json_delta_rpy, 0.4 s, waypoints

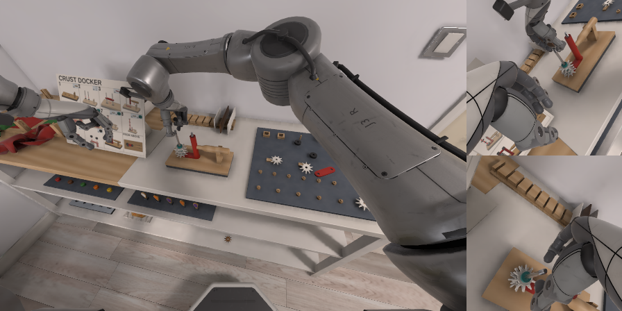R 630 218 144, -19 5 -98, 96 -22 -20, 17, tips 16 28 122, 17 75 124, 7 47 73, -11 45 65. L 511 407 203, 0 0 -100, -78 62 0, 30, tips 15 -28 135, 26 -74 136, 7 -74 135, -11 -44 71. Base. Head 0 46. Camera 136 4 532, 70 0 -72, 0 -100 0

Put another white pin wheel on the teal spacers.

{"right": {"grip": 0.27, "thumb": {"thumb_x": -1.4, "thumb_y": -7.5, "thumb_z": 0.1}, "index": {"index_x": -0.7, "index_y": 6.4, "index_z": 0.0}, "middle": {"middle_x": 0.0, "middle_y": -0.7, "middle_z": 7.5}, "ring": {"ring_x": 0.0, "ring_y": -1.5, "ring_z": 5.6}}, "left": {"position": {"x": -0.1, "y": 0.0, "z": 0.0}, "thumb": {"thumb_x": 0.2, "thumb_y": 0.0, "thumb_z": 0.0}, "ring": {"ring_x": 0.0, "ring_y": -0.1, "ring_z": 0.0}}, "base": {"forward": 0.1, "left": 0.2, "turn_left": 0.0}, "head": {"pan": 0.1, "tilt": 0.0}}
